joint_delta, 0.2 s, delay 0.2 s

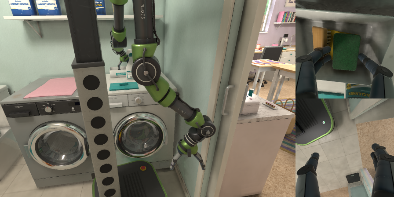R joints 21 -6 57 0 -86 0, 254 -286 671, 7 -3 -100, 94 -34 8, 126, tips 0 -75 146, 12 74 147, -12 74 147. L joints 86 27 57 37 -87 79, 179 764 908, -4 7 -100, 98 -19 -5, 68, tips 0 43 146, 12 -42 147, -12 -42 146. Torso joints 777. Base. Camera -101 -761 1282, 29 87 -41, 95 -33 -2

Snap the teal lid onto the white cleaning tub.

Ri500500500m500500500 L504480598498442532499t500500500i500499500m500500500 B500500500
